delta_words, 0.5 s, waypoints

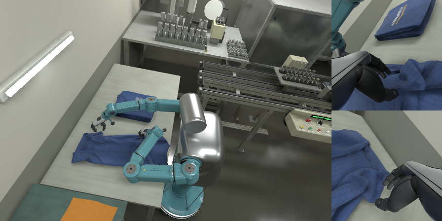R -354 1160 827, 0 100 0, -97 0 -23, 36, tips 15 21 124, 21 72 125, 4 73 125. L -7 1133 760, 1 100 0, 75 0 -66, 40, tips 15 -20 124, 21 -74 126, 4 -74 125. Base. Camera 1219, 9 73 68, 99 -13 0

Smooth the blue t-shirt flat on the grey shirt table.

R left 2 down 24 near 1 cw 1 open 1t500500500i500500500m500500500 L left 1 down 12 away 6 ccw 35 open 1t500500500i500500500m500500500 B500500500
